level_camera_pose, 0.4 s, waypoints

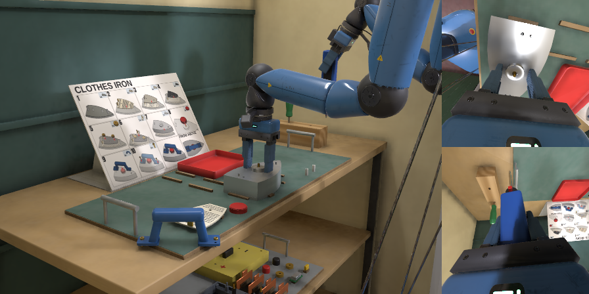R 340 138 1528, -45 86 22, -44 0 -90, 46. L 99 357 1164, 0 100 0, -81 0 59, 52. Base. Camera 427, 0 26 97, 100 -1 0
R585535632455586522456500410046 L525589541500600500419500559052 B500500500

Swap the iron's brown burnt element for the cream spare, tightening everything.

R585534632455586522456500410036 L525589541500600500419500559010
